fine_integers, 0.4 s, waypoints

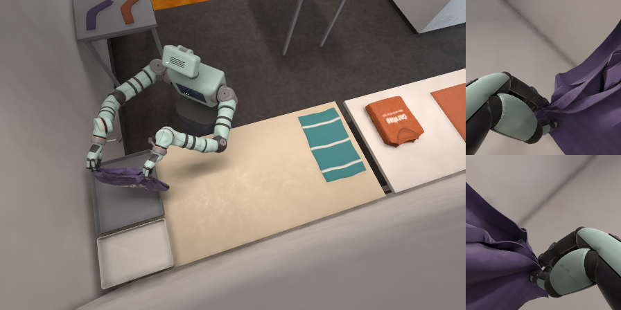R 769 -120 421, 62 13 -77, 76 16 64, 0, tips 14 36 103, 17 49 106, 2 48 105. L 698 117 423, 63 4 -77, -77 -5 -63, 2, tips 14 -35 103, 18 -51 106, 5 -49 106. Base. Camera 781 554 1430, -32 -12 -94, -42 91 3
76908,-12014,42082,16492,20247,7226,21,1393,3594,10263,1731,4936,10588,223,4814,10531,69754,11740,42291,-18713,17614,-6284,228,1393,-3482,10264,1756,-5058,10581,498,-4883,10554,0,0,0

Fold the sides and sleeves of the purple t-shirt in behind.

78464,-15327,42109,16092,20576,7492,0,1746,6420,8564,1630,2434,9299,361,3709,9877,68821,7564,42285,-19186,16760,-6052,0,1772,-6364,8566,1634,-2579,9361,437,-3630,9906,-2,1,0
